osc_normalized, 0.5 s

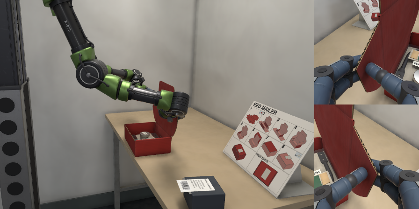R 592 -172 209, 57 71 -41, 82 -52 24, 0, tips 0 -7 144, 12 8 147, -12 8 146. L 591 189 208, 56 -72 -41, -83 -51 -23, 0, tips 0 7 143, 12 -9 146, -12 -8 146. Base. Camera 136 -1285 553, 30 92 -24, 95 -30 2

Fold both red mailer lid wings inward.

[-0.019, 0.001, -0.002, -0.004, -0.040, -0.131, 1.00, 0.000, 0.000, 0.000, 0.000, 0.000, 0.000, 0.000, -0.011, -0.007, -0.013, -0.002, -0.003, 0.006, -0.043, 0.130, 1.00, 0.000, 0.006, 0.007, 0.000, 0.000, 0.000, 0.000, 0.000, 0.000, 0.000, 0.000, 0.000]
